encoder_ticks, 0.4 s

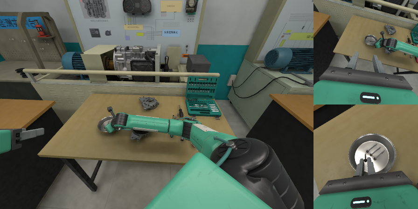R joints 42 35 -53 94 -153 56 37, 727 -183 45, 70 18 -69, 25 -97 0, 11. L joints 66 37 -46 129 -121 84 36, 550 73 363, 59 -50 -64, -65 -76 0, 44. Torso joints 600. Camera 120 -58 653, 59 -53 -62, -67 -75 0
2525,2448,1440,3120,302,2690,2467,11,2801,2469,1522,3511,672,3008,2453,44,600

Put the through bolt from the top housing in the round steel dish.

2556,2437,1421,3091,396,2785,2425,8,2801,2469,1522,3510,671,3008,2452,44,600
